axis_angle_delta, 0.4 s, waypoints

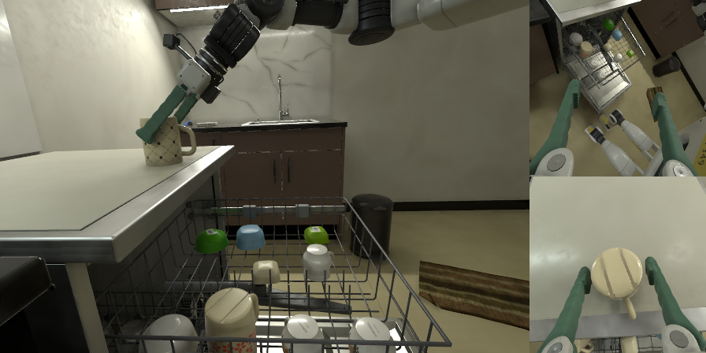R 868 -379 919, 70 2 -71, 4 -100 0, 94. L 402 78 1160, 23 -64 -73, -69 -64 34, 124. Camera 608 144 952, 7 -96 -25, -100 -7 -4

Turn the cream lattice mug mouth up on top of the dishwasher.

right position: 0.1 0.1 -1.1; rotation: 0.07 -1.00 0.04 27.9
left position: 0.0 0.0 0.0
